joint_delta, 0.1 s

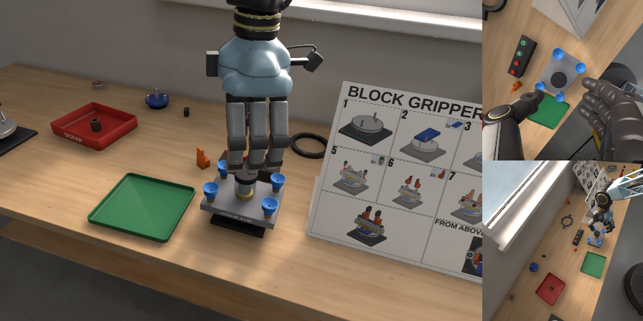R joints -23 27 -29 106 16 51 139, 686 2 190, 1 0 -100, -89 -46 -1, 72, tips 0 -47 176, 30 44 178, 0 49 179, -30 43 178. Torso joints 505. Camera 283 -93 473, 77 19 -61, 29 -96 6

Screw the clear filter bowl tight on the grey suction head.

R482462486519480518518503t500497500i500502500m500500500r500503500
